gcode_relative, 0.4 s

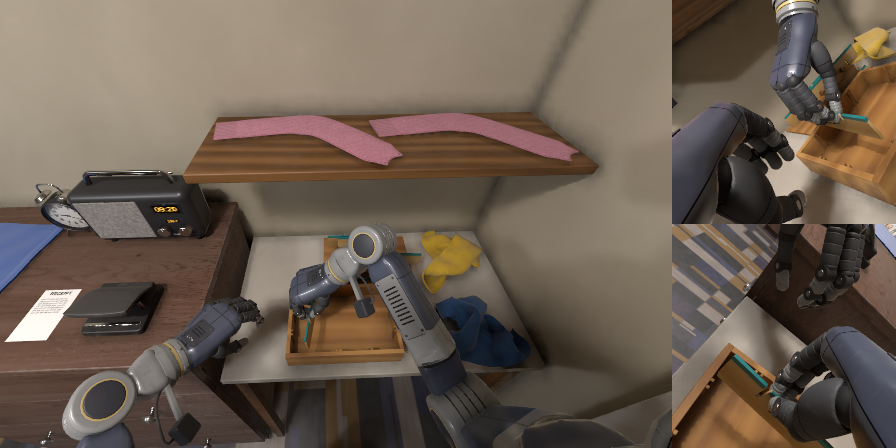R 416 35 908, 1 4 -100, -4 100 4, 0, tips 16 42 123, 21 55 125, 6 53 125, -13 50 122, -27 51 109. L 369 152 937, 37 -29 -88, -70 54 -47, 29, tips 15 -25 124, 21 -69 125, 4 -69 125, -12 -70 122, -28 -72 109. Base. Head -3 44. Camera 114 -4 1473, 71 -4 -70, -5 -100 0

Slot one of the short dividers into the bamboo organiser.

T1 G91 G1 X0.4 Y-1.0 Z-8.5 A5.5 B-1.1 C7.8 S0.5
T2 G91 G1 X0.0 Y0.0 Z0.0 A0.0 B0.0 C0.0 S29.3
